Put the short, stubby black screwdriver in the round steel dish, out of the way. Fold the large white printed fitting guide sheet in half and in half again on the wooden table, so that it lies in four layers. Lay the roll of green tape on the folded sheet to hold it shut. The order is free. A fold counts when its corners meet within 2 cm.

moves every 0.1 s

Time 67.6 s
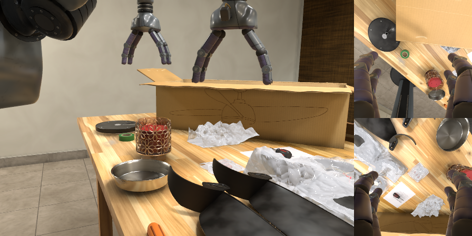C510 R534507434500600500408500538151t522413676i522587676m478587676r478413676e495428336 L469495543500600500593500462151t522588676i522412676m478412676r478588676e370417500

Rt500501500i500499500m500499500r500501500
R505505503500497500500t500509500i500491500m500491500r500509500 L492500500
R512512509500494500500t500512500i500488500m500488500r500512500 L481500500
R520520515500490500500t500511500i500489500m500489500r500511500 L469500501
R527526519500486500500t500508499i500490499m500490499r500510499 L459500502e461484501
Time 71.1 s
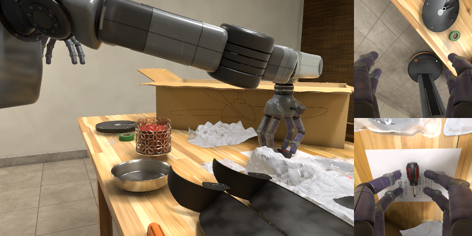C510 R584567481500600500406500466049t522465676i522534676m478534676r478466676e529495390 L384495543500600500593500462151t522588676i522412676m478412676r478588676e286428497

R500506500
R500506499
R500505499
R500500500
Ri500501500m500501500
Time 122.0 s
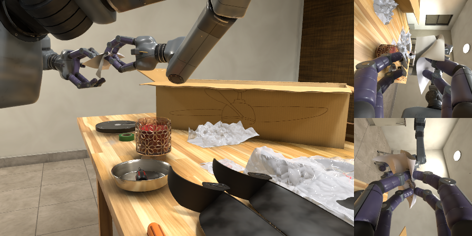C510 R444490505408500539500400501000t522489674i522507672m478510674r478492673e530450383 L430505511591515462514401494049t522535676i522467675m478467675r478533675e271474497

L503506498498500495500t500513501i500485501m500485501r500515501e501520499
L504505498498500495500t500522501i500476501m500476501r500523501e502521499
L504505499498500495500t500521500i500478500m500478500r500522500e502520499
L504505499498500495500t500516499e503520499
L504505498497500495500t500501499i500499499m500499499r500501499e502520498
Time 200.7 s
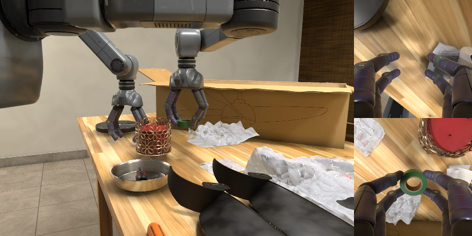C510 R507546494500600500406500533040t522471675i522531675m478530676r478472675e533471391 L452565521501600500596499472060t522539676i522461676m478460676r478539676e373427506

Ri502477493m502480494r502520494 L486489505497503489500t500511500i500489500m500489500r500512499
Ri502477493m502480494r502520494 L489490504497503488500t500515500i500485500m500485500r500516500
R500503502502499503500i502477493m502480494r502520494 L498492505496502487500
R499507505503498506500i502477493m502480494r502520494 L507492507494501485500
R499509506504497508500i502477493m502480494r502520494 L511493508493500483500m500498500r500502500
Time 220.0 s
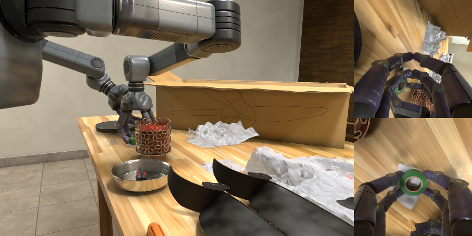C510 R462567514500600500403500525040t522471675i522531675m478530675r478472675e525477431 L466553539577561479558420483000t522508675i522492675m478490676r478506675e321467525

R497501500500497500500
R496502500500497500500
R497502500500497500500
R497501500500497500500
R497502500500497500500
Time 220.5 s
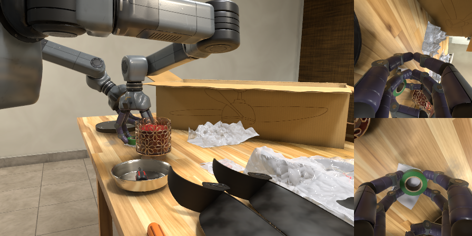C510 R461567514501600500402501520040t522471675i522531675m478530675r478472675e524477432 L466553539577561479558420483000t522508675i522492675m478490676r478506675e321467525

R497502500500497501500
hold
hold
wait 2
R497502500500497500500
R495502500500495500500 Lt500499499
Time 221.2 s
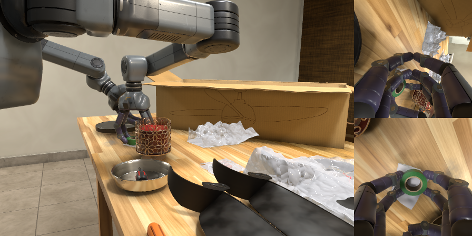C510 R460567514500600500401500516040t522471675i522531675m478530675r478472675e524477433 L466553539577561479558420483000t522508675i522492675m478490676r478506675e321467525

R494501500501495500500
R494502499501495501500
R495502499500494501500 Lt500498499
R495502500500494500500
R494502500500495500500
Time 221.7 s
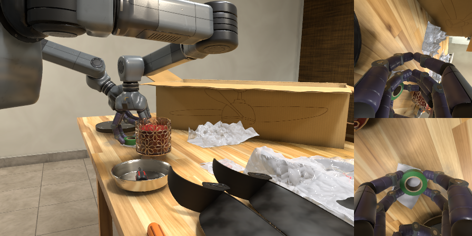C510 R457567513500600500400500506040t522471675i522531675m478530675r478472675e523478434 L466553539577561479558420483000t522509675i522492675m478490676r478506675e321467525

R494501500500495501500
R495502500500495501500
R495502500500494500500
R494502500500494500500
R494502500500495501500
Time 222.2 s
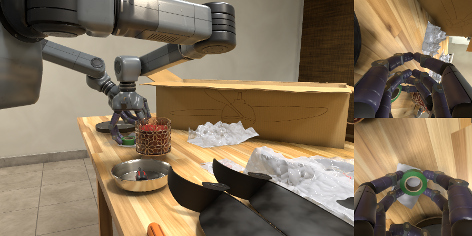C510 R454567513500600500400500496040t522471675i522531675m478530675r478472675e522478436 L466553539577561479558420483000t522509675i522492675m478490676r478506675e321467525

R495502500500495501500
R495502500501494500500
R494502500501494500500
R494501500500495501500
R495502500500495501500
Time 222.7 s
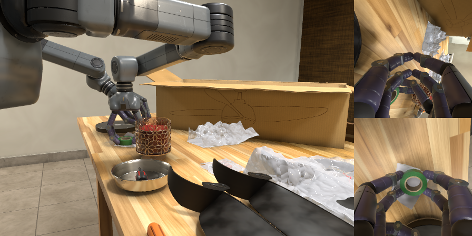C510 R452567514500600500401500486040t522471675i522531675m478530675r478472675e521478437 L466553539577561479558420483000t522509675i522492675m478490676r478506675e321467525

R495502500500495500500
hold
hold
hold
R500501499502500501500 L495502498501502503500
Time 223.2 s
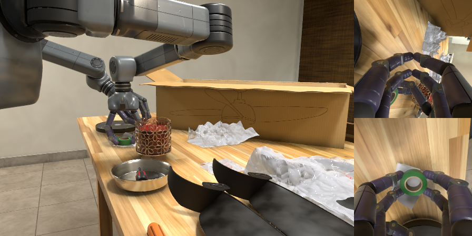C510 R451567514501600500402501482040t522471675i522531675m478530675r478472675e521478438 L466553539577561479558420483000t522509675i522492675m478490676r478506675e321467525

R500500498504500502500 L490504496503505505500
R500499497505500502500 L489504495504506506500t500497499
R500499498506500502500 L488505495504506506500
R500499498505500502500 L487505495504507506500
R500499498505500501500 L487506494504507507500
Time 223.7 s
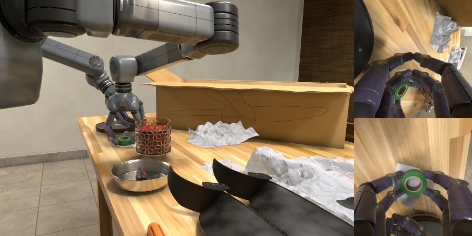C510 R451567513498600509402499482040t522472675i522531675m478530675r478472675e524478432 L460555537567570476564428472000t522508675i522492675m478490676r478506675e321464525

R500499499505500501500 L488505494504507507500i500504499
R500499499504500501500 L488505494504507506500t500498499
R501500499503500501500 L490508494504506505500
L493510494503504505500
R500500500 L496512493502503504500t500495498i500507497m500507497r500493497
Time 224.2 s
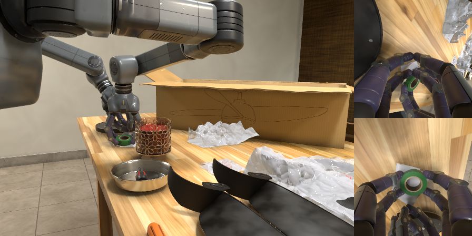C510 R451567513496599516402499482040t522472675i522531675m478530675r478472675e526478428 L453560533556578474567438459000t522508675i522492676m478490676r478506675e322460525

L498513493501503503500t500489496i500515493m500515493r500485493e508497501
L499511495t500485493i500521489m500521490r500479489e506500501
L499509498t500485493i500521489
L499509499
L500509499i500522490
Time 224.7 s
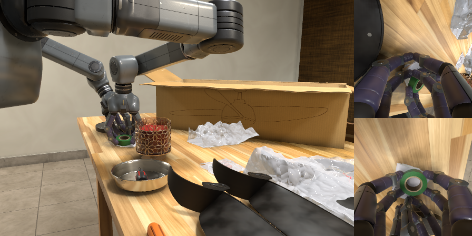C510 R451567513496599516402499482040t522472675i522531675m478530675r478472675e526478428 L453565531554580473568440457000t522506675i522493675m478492675r478505675e325461525

R500500500
Lt500485494
Li500522489m500519491r500479490
hold
Lt500485493
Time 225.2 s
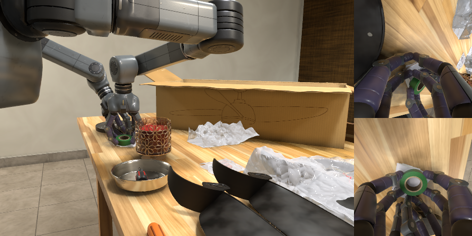C510 R451567513496599516402499482040t522472675i522531675m478530675r478472675e526478428 L453567531554580473568440457000t522506676i522493676m478492675r478505675e325461526

hold
hold
R501495497500502500500 Lr500479489
R503490494499505501500
R504488493499507502500
R506490494499507501500
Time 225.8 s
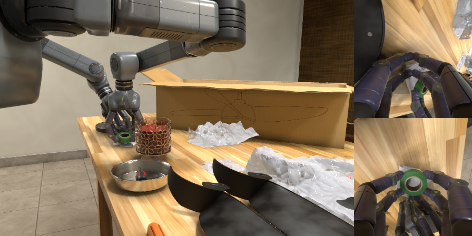C510 R452563510496599515401498488040t522472675i522531675m478530675r478472675e527477426 L453567531554580473568440457000t522506676i522493676m478492675r478505675e325461526

R511492496498508501500
R515494498497509501500 L500501500
R518495498496510500500
R518496498496510500500
R517496498496510500500
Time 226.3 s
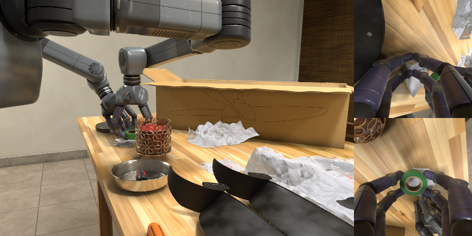C510 R460560509497599510400496506040t522472675i522531675m478530675r478472675e528476421 L453567531554580473568440457000t522506676i522493676m478492675r478505675e325462526

R518496498496510500500
R516496499497509500500
R512497499497507500500e501495498
R507498499498504500500
hold
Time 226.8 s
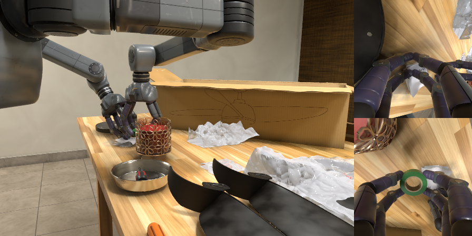C510 R467558508498600505402497521040t522472675i522531675m478530675r478472675e529474419 L453567531554580473568440457000t522506676i522493676m478492675r478505675e325462526

R500500500
hold
R501500501
R508503504499502500500
R517507508498505500500
R522509511498506500500
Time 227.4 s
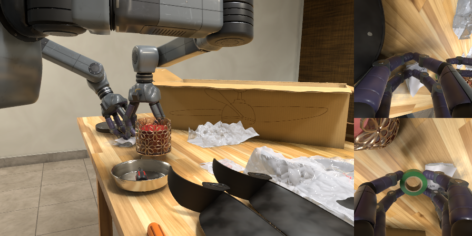C510 R471559510498600504403497525040t522472675i522531675m478530675r478472675e529475420 L453567531554580473568440457000t522506676i522493676m478492675r478505675e325462526

R524510513498506499500
R524510512498506499500
R521510511498505500500
R515510508499503500500
R508510504500502499500
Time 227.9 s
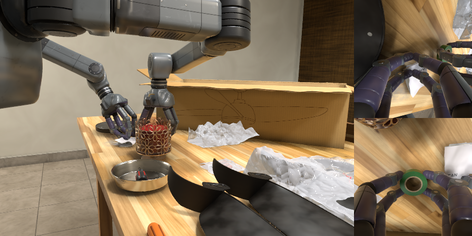C510 R483565516499600500406499534040t522472675i522531675m478530675r478472675e528477422 L453567531554580473568440457000t522506676i522493676m478492675r478505675e325462526

R503510501
R500509500
hold
R500502500
hold
hold
R500500500
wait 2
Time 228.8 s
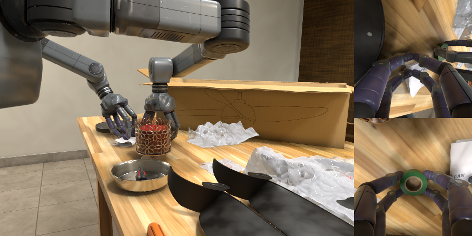C510 R483568516500600500406500535042t522471675i522532676m478531675r478471675e528478423 L453567531554580473568440457000t522506676i522493676m478492675r478505675e325462526

hold
Rt500510497i500485496m500486496r500514496
Rt500502499i500496499m500497499r500503499
Rt500499500i500501500m500501500r500499500
Rt500498500i500502500m500502500r500498500
Rt500497500i500503500m500503500r500497500
Rt500494500i500505500m500505500r500494500
Rt500492500i500507500m500507500r500491500
Rt500494500i500507500m500504500r500491500
Rr500492500
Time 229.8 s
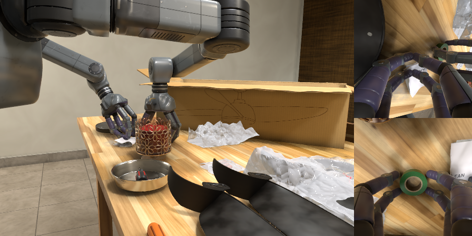C510 R483568516500600500406500535059t522461675i522540676m478538676r478462675e528478423 L453567531554580473568440457000t522506676i522493676m478492675r478505675e325462526

Ri500500501
R500497500t500498500i500500501m500502500r500494500
R500487500r500496501
R498479499t500493501i500506500m500507501r500495501
R491478495t500493500i500507499m500508500r500496500
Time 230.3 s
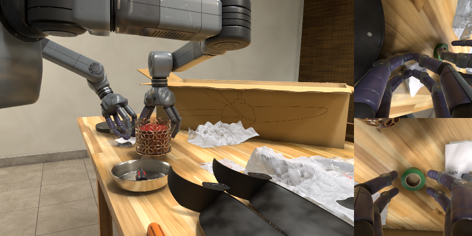C510 R483562515499600500406499535067t522457676i522543676m478542676r478454676e528476422 L453567531554580473568440457000t522506676i522493676m478492675r478505675e325462526

R482483490t500494500m500507500
R471490485r500499500
R464496482i500501500
R463499482499498501500
R465502484499497502500
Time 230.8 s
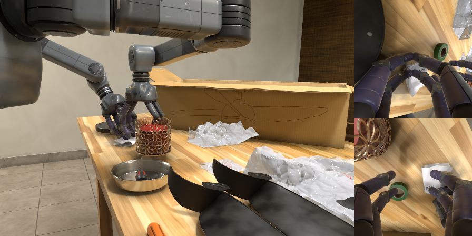C510 R465558507499600500406499533076t522453676i522547676m478547676r478453676e528475422 L453567531554580473568440457000t522506676i522493676m478492675r478505675e325462526

R467505487499495502500
R471507490499493502500e496501511
R476508493499493502500
R482506495499495502500
R491503497
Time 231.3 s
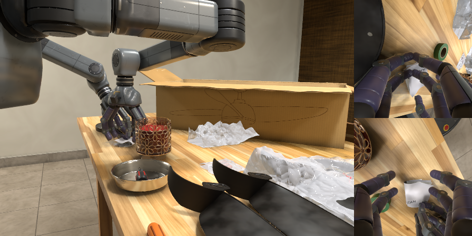C510 R452562502496600498403497523076t522453676i522547676m478547676r478453676e526477427 L453567531554580473568440457000t522506676i522493676m478492675r478505675e325462526

R497501499500499501500
hold
hold
R501504502t500501500i500499500m500499500r500501500
R500508503t500505500i500493500m500493500r500507500
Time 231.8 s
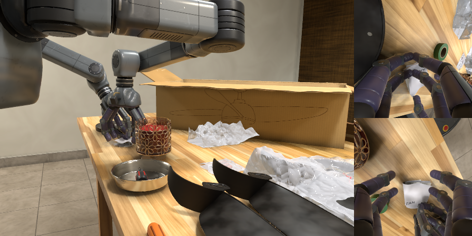C510 R452563502496600498403496523075t522453676i522547676m478547676r478453676e526477427 L453567531554580473568440457000t522506676i522493676m478492675r478505675e325462526

R500510503500500499500t500503500i500497500m500497500r500503500
R500509503t500505500i500492499m500492499r500508499
R500507502t500499500i500501500m500501500r500499500
R500505501
R499505500t500498500
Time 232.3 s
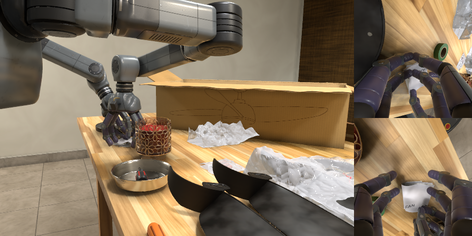C510 R452567504496600498403497523069t522456676i522543676m478543676r478457676e525479429 L453567531554580473568440457000t522506676i522493676m478492675r478505675e325462525

R499505500
hold
hold
hold
R500502500499499499500r500499500
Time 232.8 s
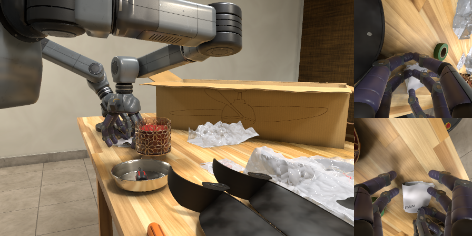C510 R452568504497600498403497523069t522456676i522544676m478544676r478456676e525479429 L453567531554580473568440457000t522506676i522493676m478492675r478505675e325462526

R499502500499499497500
Rm500501500 L500499500
Ri500499500m500500501r500500501 L500497500
R500500500499501500500t500504500i500494500m500495500r500506500 L500496500
R499501500t500508499i500488498m500489498r500512498 L501496500
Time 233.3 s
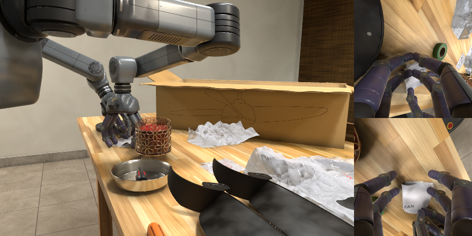C510 R451568504499600497403500523065t522457676i522541676m478542676r478458676e524479431 L453566531554580473568440457000t522506676i522493676m478492675r478505675e325461525

R498501500500501500500t500513498i500481496m500481496r500519496
R497501500500501500500t500513498i500483497m500482497r500518497 L500499500
R497500500500501500500t500498501i500505502m500505502r500496502
R497499500500502500500t500496502i500509503m500509503r500491503
R497499500
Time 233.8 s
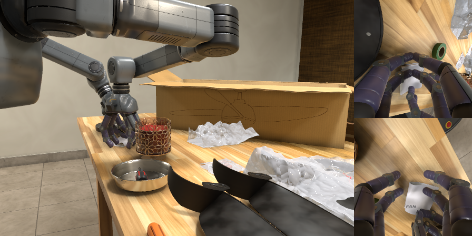C510 R450568504499600497403500525052t522464676i522535676m478534675r478465676e524479432 L453565531554580473568440457000t522506676i522493676m478492675r478505675e325461525

R497500500500501500500m500505502
Rr500499500
Rm500503501
R500501499
Rm500503500
Rm500503500
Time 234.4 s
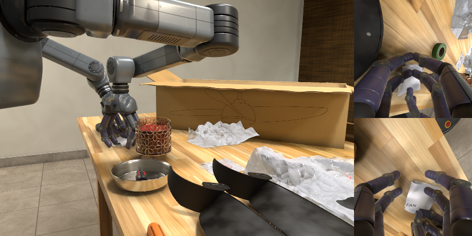C510 R449568504499600498403500526053t522464676i522536676m478536676r478464676e524479432 L453565531554580473568440457000t522506676i522493676m478492675r478505675e325461525

Rm500503500
hold
R500501500 L500501500
R500500500m500502501
R500495500 L500502500
R500489500t500496500i500505500m500506501r500496500 L500502500
R499487500500501500500t500491500i500509500m500509500r500491500
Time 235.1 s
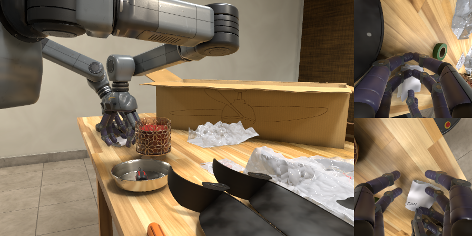C510 R449566504499600497403500526054t522463676i522537676m478539677r478463676e524479432 L453566531554580473568440457000t522506676i522493676m478492675r478505675e325461525

R498488500500503500500i500509500m500507499
R496493501500505500500m500504499
R495497501500507501500 L500501500
R494499501500508501500
R494499501500508501500 L500500500
